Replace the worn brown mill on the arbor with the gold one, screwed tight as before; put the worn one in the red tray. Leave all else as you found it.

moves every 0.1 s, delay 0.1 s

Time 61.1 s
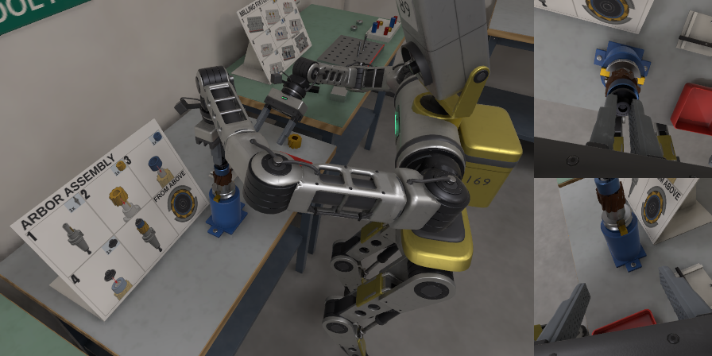C544 R502662455450564441424500565078e580656530 L473654422500600500528500596015e503607356

L502500500500444499500e501493500
L502500500500444499500
L502500500500444499500
L501500500500444499500
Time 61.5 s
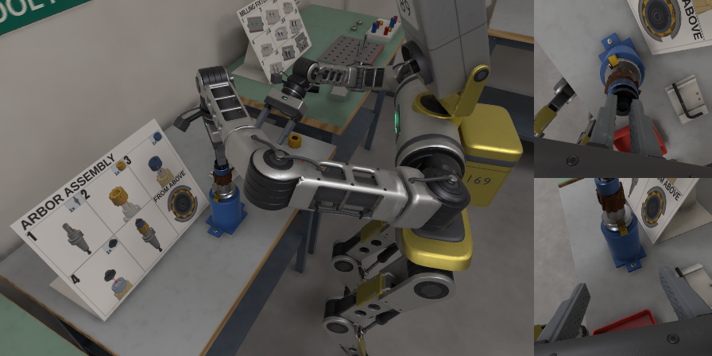C544 R502662455450564441424500565078e580656530 L473654421499600500449499586015e504605356

L501500500500444499500
L501500501500444499500
L501500501500448500500
L501499501500464500500
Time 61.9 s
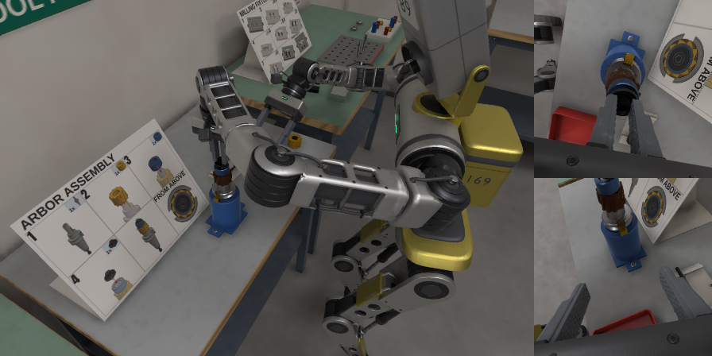C544 R502662455450564441424500565078e580656530 L473654421500600500402500522015e504603356

L501497500500482499500
hold
hold
hold
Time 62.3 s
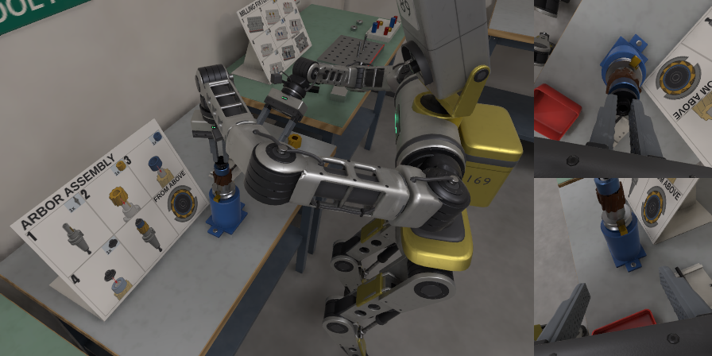C544 R502662455450564441424500565078e580656530 L473653422500600500400500507015e504603357

hold
R498500498 L499494500
R495499495 L499488497
R490497490 L498485487500498501500
R486495485 L497485474500496500500
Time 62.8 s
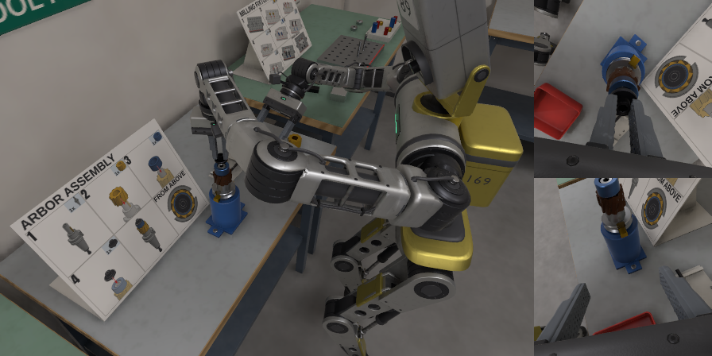C544 R500661453450564441424500565078e576657528 L473649419500600500400500506015e505601355

R482494480 L496489460500495500500
R479493478 L495493452500495500500
R479493476 L496496447500496500500
R479493475 L498497447500496500500
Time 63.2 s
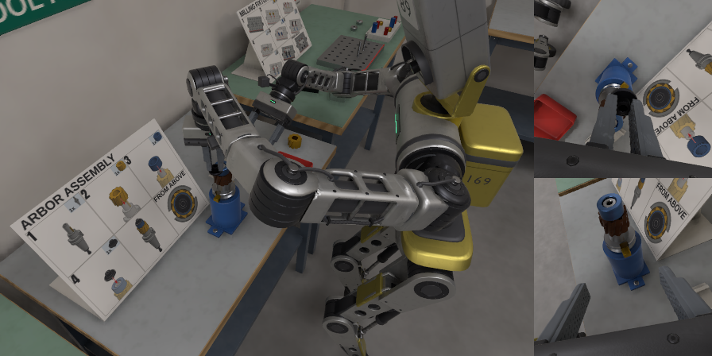C544 R491658444450564441424500565078e564658520 L471646400500600500400500499015e508600338

R479493475 L499497447500495500500
R480495475 L500498447499495499500
R482499478 L501498448499494499500e519502464
R485502482 L502498453500494500500
